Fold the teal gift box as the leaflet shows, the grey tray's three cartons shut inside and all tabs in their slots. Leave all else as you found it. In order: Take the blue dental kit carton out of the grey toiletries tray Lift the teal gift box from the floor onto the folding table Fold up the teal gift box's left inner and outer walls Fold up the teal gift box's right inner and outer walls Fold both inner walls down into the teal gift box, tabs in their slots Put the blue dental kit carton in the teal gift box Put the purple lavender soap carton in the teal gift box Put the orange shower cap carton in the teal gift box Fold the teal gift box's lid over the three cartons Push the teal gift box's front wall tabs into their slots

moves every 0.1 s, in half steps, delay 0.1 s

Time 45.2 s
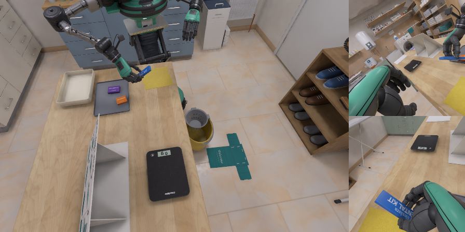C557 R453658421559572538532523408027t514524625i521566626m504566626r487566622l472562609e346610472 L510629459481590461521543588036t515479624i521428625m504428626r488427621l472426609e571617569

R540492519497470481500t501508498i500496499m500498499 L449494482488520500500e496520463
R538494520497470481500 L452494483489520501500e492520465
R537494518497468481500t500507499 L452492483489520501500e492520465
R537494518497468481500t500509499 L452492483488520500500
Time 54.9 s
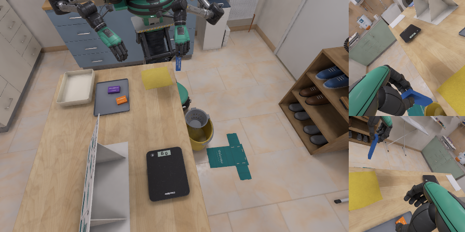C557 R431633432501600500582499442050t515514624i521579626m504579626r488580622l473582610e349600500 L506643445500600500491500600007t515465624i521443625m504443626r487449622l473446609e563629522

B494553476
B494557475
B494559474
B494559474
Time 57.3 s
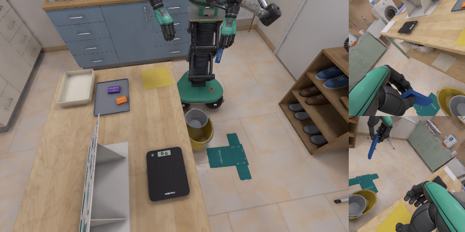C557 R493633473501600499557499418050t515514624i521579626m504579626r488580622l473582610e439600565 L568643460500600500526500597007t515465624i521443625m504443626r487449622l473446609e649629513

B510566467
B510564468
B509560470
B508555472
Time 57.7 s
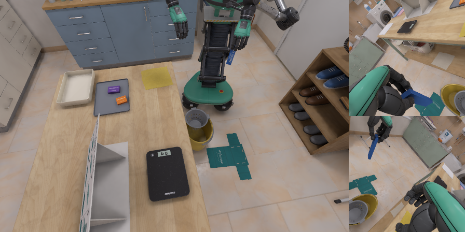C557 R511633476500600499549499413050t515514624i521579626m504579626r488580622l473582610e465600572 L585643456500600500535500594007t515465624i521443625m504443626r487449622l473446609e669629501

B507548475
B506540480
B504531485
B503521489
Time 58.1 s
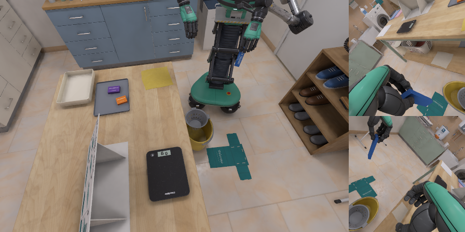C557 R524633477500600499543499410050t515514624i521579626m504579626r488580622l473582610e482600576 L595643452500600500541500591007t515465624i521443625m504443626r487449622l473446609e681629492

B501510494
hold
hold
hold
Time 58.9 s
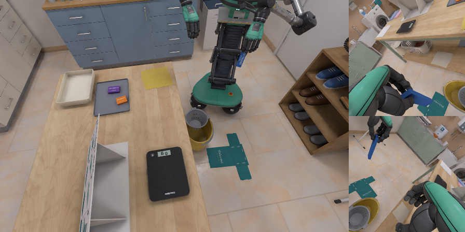C557 R524633477501600499542499409050t515514624i521579626m504579626r488580622l473582610e485600577 L596643451500600500541500591007t515466624i521443625m504443625r487449622l473446609e683629490

hold
hold
R506508499500498500500 L515522503500496500500
R511520499500494500500 L532548505500494500500
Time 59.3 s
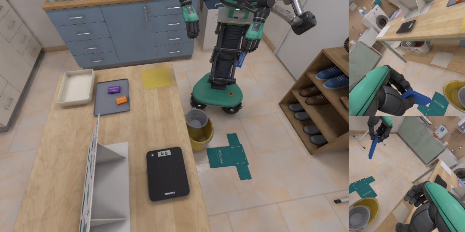C557 R524634477501600499543499410050t515514624i521579626m504579626r488580622l473582610e485600577 L596645452500600500540500591007t515466624i521443625m504443625r487449622l473446609e684630491

R514528497500492500500 L546570509502490499500
R516530496500490500500 L553580509503488501500
R516534496500490500500 L556588510503488501500
R515536494500490500500 L557592512502488499500
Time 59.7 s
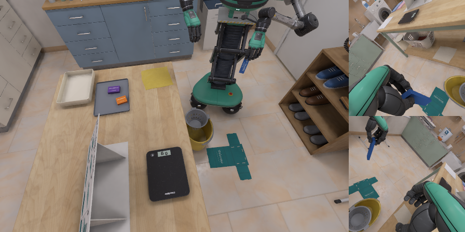C557 R527640476501600500549499413050t515514624i521579626m504579626r488580622l473582610e485601575 L607662453500600501533499594007t515466624i521443625m504443625r487449622l473446609e695637499

R515536494500490500500 L555592513502488499500
R512536493500490500500 L553592514502488499500e549514544
R512536493500490500500 L554590516502488499500e546508543
R515536494500490500500 L556590515502486499500e545508544
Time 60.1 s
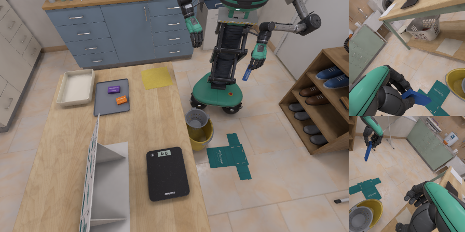C557 R530648475501600500555500417050t515514624i521579626m504579626r488580622l473582610e485603572 L619681456500600503525497597007t515466624i521443625m504443625r487449622l473446609e706641508

R516534496500490500500 L559592516500486500500
R516534496500490500500 L561594515500488500500
R515534494500490500500 L559592516502488499500
R513534495500490500500 L556588515502488499500
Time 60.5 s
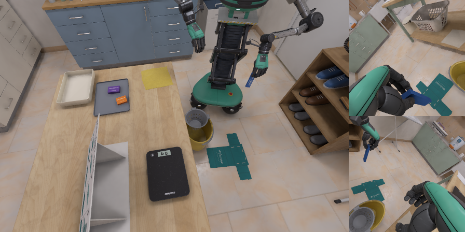C557 R533656473501600500561500421050t515514624i521579626m504579626r488580622l473582610e485606569 L631701460500600504515496599007t515466624i521443625m504444625r487449622l473446609e714642518

R513536495500490500500 L559590511502488499500
R511536496500490500500 L560592510502486499500
R513534495500490500500 L557590512503486501500e513506523
R513534495500490500500 L552588512501488502500e506506519
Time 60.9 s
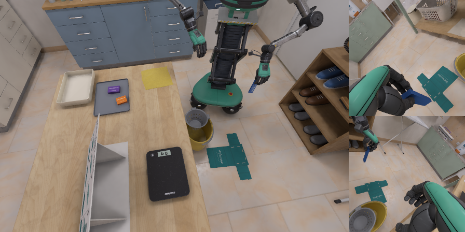C557 R536663472501600500567500426050t515514624i521579626m504579626r488580622l473582610e486609566 L644721462500600505506495600007t515466624i521443625m504444625r487449622l473446609e717644524

R513530495500492500500 L547576511500490500500
R511522496500494500500 L537558509500492500500
L522532506t500489496i500507497m501504498
hold
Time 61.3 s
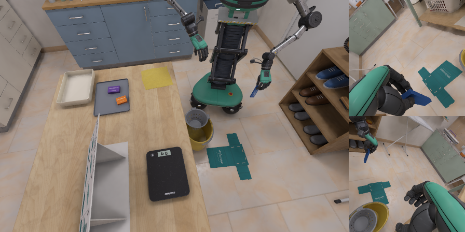C557 R538669471501600501571500429050t515514624i521579626m504579626r488580622l473582610e487611563 L652734464499600506500494600007t515466624i521444625m504444625r487449622l473446609e717646528

L500500500
R500500500 Lt501485495i499508497m500505498
Lt501481493i499510496m500506497
R500504500 L498504501
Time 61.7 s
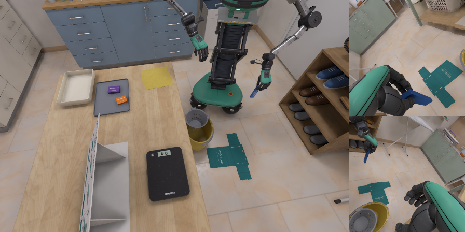C557 R538669471501600501571500429050t515514624i521579626m504579626r488580622l473582610e487611563 L652734464499600505500495600007t515465624i521444625m504443625r487449622l473446609e717646528

R500510500e500514500 L497512504t501481493i499511496m500507497e497522506
R500520500e499528498 L497522504502500499500e498536513
R500530500e499538498 L499530503e500544512
R499534498e497542499 L500532500e500544509
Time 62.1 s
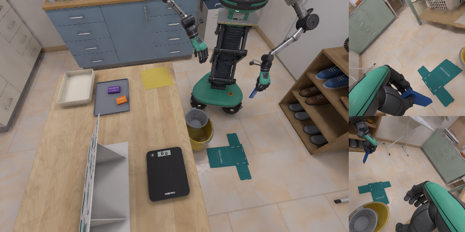C557 R538673471501600501570500429050t515514624i521579626m504579626r488580622l473582610e486616563 L651738464500600506500494600007t515465624i521443625m503443625r487449622l473446609e717652529

R500542500e497546499 L500540500t501483494i500511496m501507497e499550507
R501548502e497550499 L500548500e498554508
R502552499e498550496 L502554499t501484495i499510496m501506497e494558510
R500548500e498548496 L501550502t501485495e497552506
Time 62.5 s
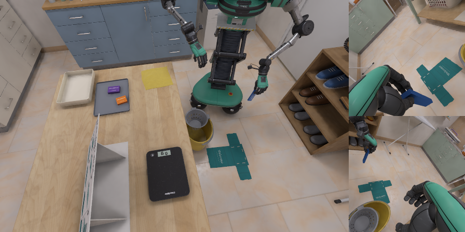C557 R538683471501600501570500429050t515514624i521579626m504579626r488580622l473582610e486627563 L651749464500600506500494600007t515465624i521444625m504443625r487449622l473446609e716663531

R500542500e496542497 L501542502i499509497e500548504
R500542500e496542497 L500542500m500506498e501548502
R500544500502500499500e495544496 L500544500e499550503
R500540500e495542496 L498540501e501548502
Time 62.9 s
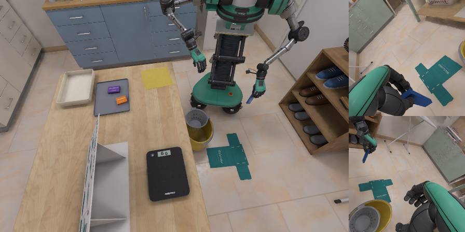C557 R538693471501600501571500429050t515514624i521579626m504579626r488580622l473582610e485636562 L651759465500600506500494600007t515465624i521443625m504443625r487449622l473446609e716674532

R500540500e496542497 L501540502t501486496i500509497e501546502
R500540500e496540497 L501540502502500499500t501487496e503546501
R500544500e496540497 L500542500t501488496i500508497e500548500
R500542500e496538497 L500542500m501505497e500548500
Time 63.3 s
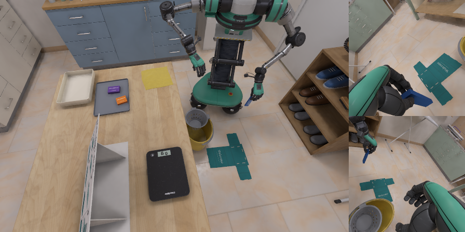C557 R538703471501600502571500429050t515514624i521579626m504579626r488580622l473582610e484645562 L651769465500600507500493600007t515466624i521444625m504443625r487449622l473446609e716684532

R500540500e496538497 L500540500t501489496i499507497e503546501
R500542500e495538496 L500542500t501489497e503548501
R501544502e495538496 L500544500t501488496m500504498e503548501
R500540500e495538496 L500540500t501485495i500508497m500505498e503546501
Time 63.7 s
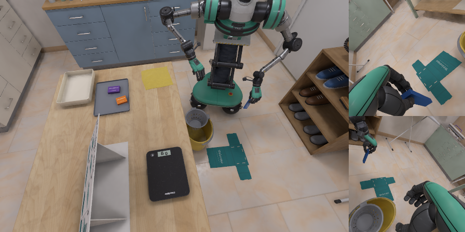C557 R538712471501600502571500429050t515514624i521579626m504579626r488580622l473582610e483653561 L651778465500600507500493600007t515466624i521444625m505443625r487449622l473446609e717694532

R500542500e495536496 L501542502t501484495i500509497e503546501
R500542500e495534496 L501542502t501483495m500506498e503548501
R500544500e495534496 L500544500t501483494i499510496m500506497e503550501
R500544500e495534496 L500544500t501484495i499510496e502550499
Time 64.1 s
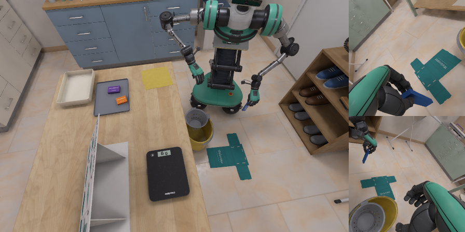C557 R538721471501600501570500429050t515514624i521579626m504579626r488580622l473582610e482660560 L652786465500600507500493600007t515465624i521443625m504443625r487449622l473446609e717704533

R500544500e495534496 L498544501t501486495e502550499
R500542500e497530495 L500542500e503550501
R500540500e497528495 L500540500t501487496i499508497m500506498e503550501
R500542500e497526495 L500542500t501487496m500505498e503550501
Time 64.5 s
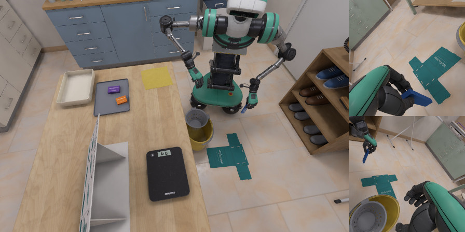C557 R538730471501600501571500429050t515514624i521579626m504579626r488580622l473582610e481667559 L651795465500600507500493600007t515465624i521443625m504443625r487449622l473446609e718715533

R500544500e499526494 L500544500e501550502
R501542502e499522494 L500542500t501488496e501548502
R500536500e500518496 L502538499e501546502
R501538502e502516495 L500536500i500507498e502546504
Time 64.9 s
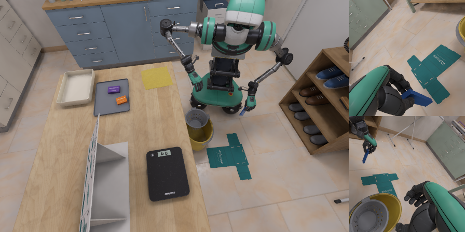C557 R538739471501600502571500429050t515514624i521579626m504579626r488580622l473582610e481671558 L651804465500600507500493600007t515466624i521443625m504443625r487449622l473446609e718725533

R498538501e504514495 L499536498e500548504
R500536500e504512495 L499536498e500548504
R500528500e508510498 L499532498498500501500e501546506
R501522502e510510501 L499524498e502542508
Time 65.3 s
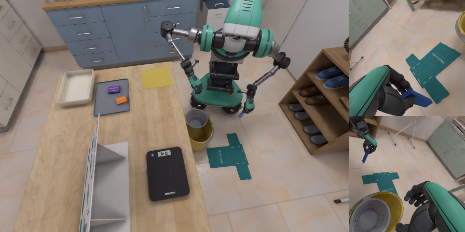C557 R538746471501600501571500429050t515514624i521579626m504579626r488580622l473582610e482674558 L651812465500600507500493600007t515466624i521443626m504443625r487449622l473446609e719735534

R500514500498500501500e508508502 L499514498t501490497e497532511
R500506500 Le493520516
R499500503 L500500500497500499500
R499502503
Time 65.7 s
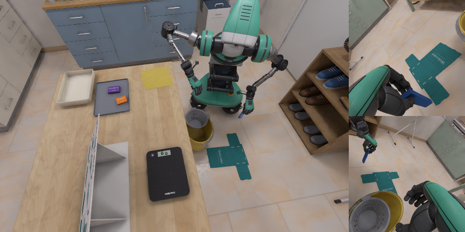C557 R538747471500600500571500429050t515514624i521579626m504579626r488580622l473582610e484675558 L651813464500600506500494600007t515466624i521443626m504443625r487449622l473446609e718740536

Lm500504498
hold
hold
L501526502
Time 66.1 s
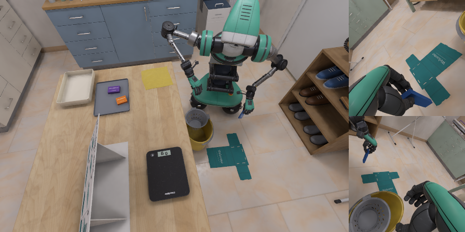C557 R538748471501600501571500429050t515514624i521579626m504579626r488580622l473582610e484675558 L651813464500600505500495600007t515466624i521443626m504443625r487449622l473446609e718740537

L502552504
L504576507500498500500
L503590510
L503598510
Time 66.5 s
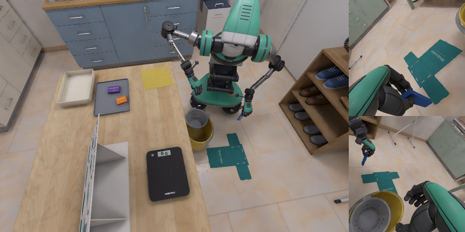C557 R538748471501600501571500429050t515514624i521579626m504579626r488580622l473582610e484675558 L652831466500600506499494600007t515466624i521443626m504443625r487449622l473446609e712745539

L504600507
L506600506e461534496
L503598505500498500500e458534494
L504596507
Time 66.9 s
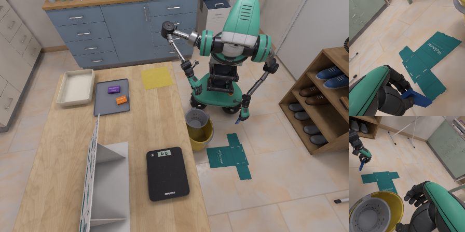C557 R538748471501600501571500429050t515514624i521579626m504579626r488580622l473582610e484675558 L653850466500600506499494600007t515466624i521443626m504443625r487449622l473446609e704753539

L503592510
L502584508
L503574505
L504558503
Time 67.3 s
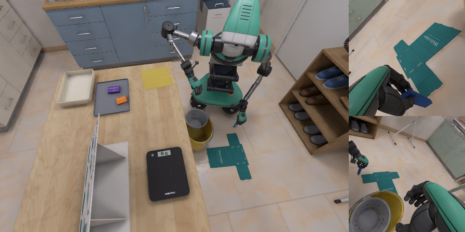C557 R538748471501600501571500429050t515514624i521579626m504579626r488580622l473582610e484675558 L653868468500600506499494600007t515466624i521443626m504443625r487449622l473446609e692760538

L504544503
L502534499
L501530502
L500524500
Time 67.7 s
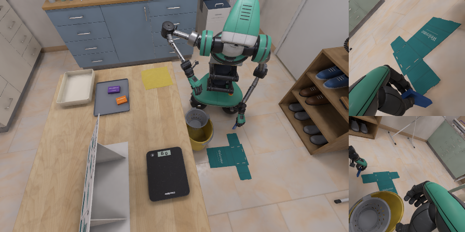C557 R538748471501600501571500429050t515514624i521579626m504579626r488580622l473582610e484675558 L653876468500600506499494600007t515466624i521443626m504443625r487449622l473446609e686763536

L502518499
L502510499
hold
Lt500490497
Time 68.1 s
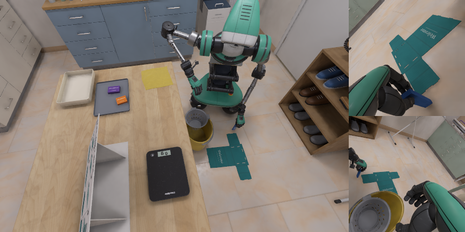C557 R538748471501600501571500429050t515514624i521579626m504579626r488580622l473582610e484675558 L654879468500600506498494600007t515466624i521443626m504443625r487449622l473446609e683764535

hold
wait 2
L499500503
hold
hold
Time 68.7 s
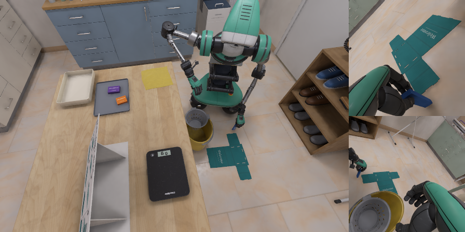C557 R538748471501600501571500429050t515514624i521579626m504579626r488580622l473582610e484675558 L654879468500600506498494600007t515466624i521443626m504443625r487449622l473446609e683764535

hold
L502502499503500501500
L503504496
L502506495
L503508496503500501500
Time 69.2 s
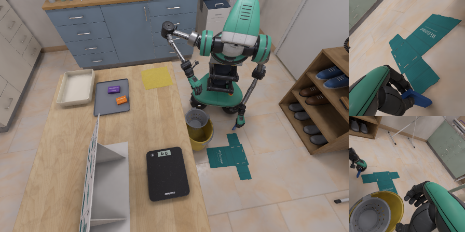C557 R538748471501600501571500429050t515514624i521579626m504579626r488580622l473582610e484675558 L654880467500600507498493600007t515466624i521443626m504443625r487449622l473446609e683764534

L504508495
L503508494502500499500
L500508496502500499500
L500506496503500501500
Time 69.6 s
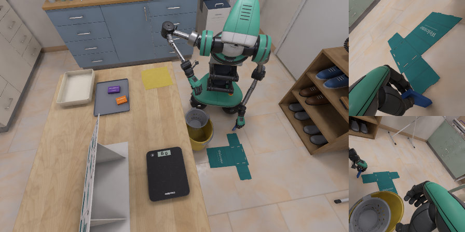C557 R538748471501600501571500429050t515514624i521579626m504579626r488580622l473582610e484675558 L654882466500600508498492600007t515466624i521443626m504443625r487449622l473446609e682764531

L502504499
hold
hold
L502504495500498500500t500489497
L503504485499496498500
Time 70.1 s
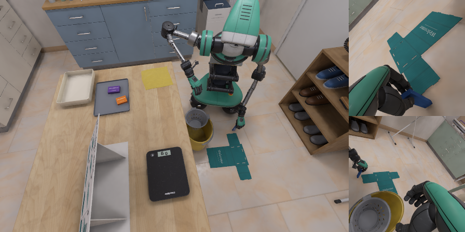C557 R538748471501600501571500429050t515514624i521579626m504579626r488580622l473582610e484675558 L654882465499600509498491600007t515466624i521443626m504443625r487449622l473446609e682764530

L504502477497494499500
L504502475497492499500
L505500477
L507498480e505498479
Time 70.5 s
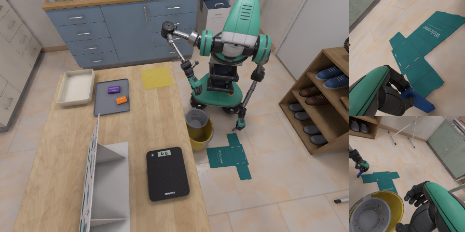C557 R538748471501600501571500429050t515514624i521579626m504579626r488580622l473582610e484675558 L655882461499600508494492599007t515465624i521443626m504442626r487449622l473446609e680765527

L512500484
L514500483500502500500t500491497i499508497m501505498
L511500487
L508500489t500492497
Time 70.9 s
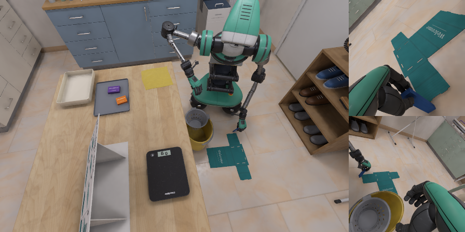C557 R538748471501600501571500429050t515514624i521579626m504579626r488580622l473582610e484675558 L658882457500600508494492600008t514465624i521443626m504442626r487449622l473446609e681765523

L503500494t501491497
L501500497t501488497i500508497
Lt502486496i500509497
Lt502485495i500510496m500506497
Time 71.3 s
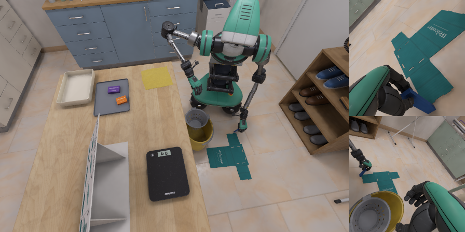C557 R538748471501600501571500429050t515514624i521579626m504579626r488580622l473582610e484675558 L658882456500600508494492600007t514465624i521443626m504443626r487449622l473446609e681765523

Lt501487496
L497498504498500501500t501488496i499510496
L495498507496500500500t501489496
L494498510m500505498
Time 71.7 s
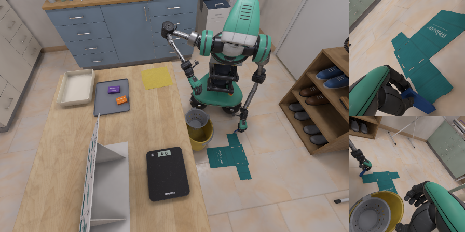C557 R538748471501600501571500429050t515514624i521579626m504579626r488580622l473582610e484675558 L658882457500600507494493600007t515465624i521443626m504443625r487449622l473446609e681765524

L494496510496500500500i499509497
L494496510496500500500t502486496i500510497m500506498
L493498513496500500500t502484495i500510496
L492498511495500498500
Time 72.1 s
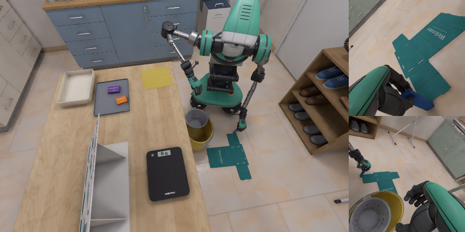C557 R538748471501600501571500429050t515514624i521579626m504579626r488580622l473582610e484675558 L656882459499600504495496600007t515466624i521444626m504443626r487449622l473446609e679765528

L492496511495500498500t501486496i499509496
L495496507496500500500t501488497m501505498
L499498503496502500500t501489497i499508497
L505500497496502500500i500507498m501504498
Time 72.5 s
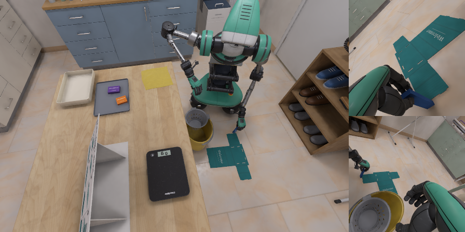C557 R538748471501600501571500429050t515514624i521579626m504579626r488580622l473582610e484675558 L655881460500600501495499600007t515466624i520444625m504443626r487449622l473446609e678765531

L510500492496502500500t501490497i500506498
L511498491t501491497m500503498
L510498492497502499500t501492498
Li500506498
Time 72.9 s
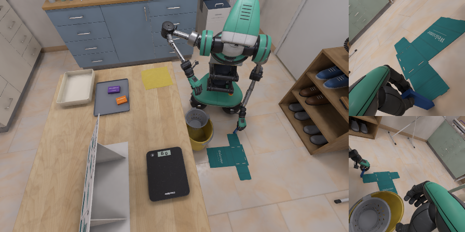C557 R538748471501600501571500429050t515514624i521579626m504579626r488580622l473582610e484675558 L657881459500600498496502600008t515466624i521444625m504443625r487449622l473446609e678765530

Lt501490497
Lt501489497
hold
Li499507498 B500501499
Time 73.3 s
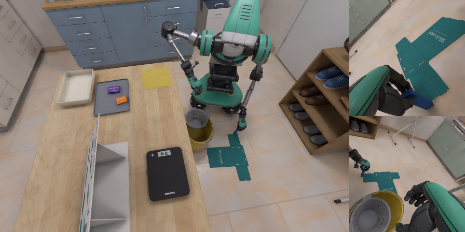C557 R538748471501600501571500429050t515514624i521579626m504579626r488580622l473582610e484675558 L657881458500600498497502600008t515466624i521443626m504443625r487449622l473446609e677765530

B501508495
B504520487
Lt501491497 B506534477
L502502499 B509546469
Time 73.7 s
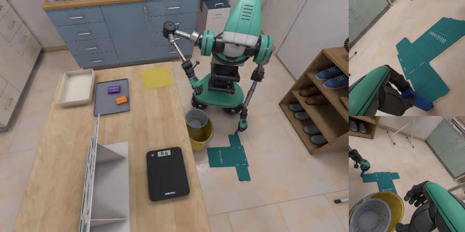C557 R542748472501600501568500426050t515514624i521579626m504579626r488580622l473582610e491675560 L661881454500600498500502600008t515466624i521443626m504443625r487449622l473446609e684765525

Lt501492498i500506498 B510554464
B511558461
Lt501491497i500507497 B512559460
B511555462
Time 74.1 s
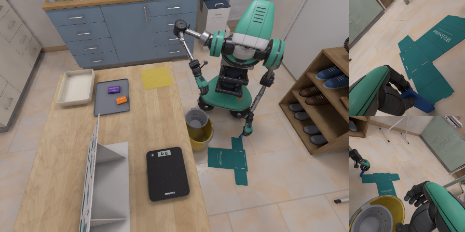C557 R554748471501600501559500419050t515514624i521579626m504579626r488580622l473582610e513675565 L670881440500600498512502599008t515466624i521443626m504443625r487449622l473446609e701765508

B509548468
Lt502489496i499507497 B507537475
Lt502485495i499509496m500505498 B505524483
Lt502484495i499510496
